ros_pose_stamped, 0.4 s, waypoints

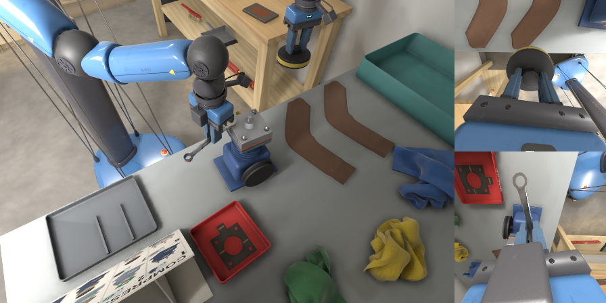R 639 -106 1075, 0 0 -100, -97 24 0, 13. L 688 298 1107, 0 0 -100, -60 -80 0, 36. Base. Camera 878 -437 1589, -29 49 -82, 86 51 0
right_pose: {position: {x: 0.6392, y: -0.1059, z: 1.0752}, orientation: {x: 0.615, y: -0.789, z: -0.002, w: 0.002}}
right_gripper: {position: 0.0133}
left_pose: {position: {x: 0.6884, y: 0.2982, z: 1.1072}, orientation: {x: 0.948, y: -0.319, z: 0.001, w: 0.001}}
left_gripper: {position: 0.0361}
base: {forward: 0.0000, left: 0.0000, turn_left: 0.000}

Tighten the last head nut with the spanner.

right_pose: {position: {x: 0.6392, y: -0.1036, z: 1.0757}, orientation: {x: 0.617, y: -0.787, z: -0.002, w: -0.001}}
right_gripper: {position: 0.0000}
left_pose: {position: {x: 0.6882, y: 0.2975, z: 1.1081}, orientation: {x: 0.948, y: -0.318, z: -0.002, w: 0.001}}
left_gripper: {position: 0.0000}
base: {forward: -0.0001, left: 0.0001, turn_left: 0.000}
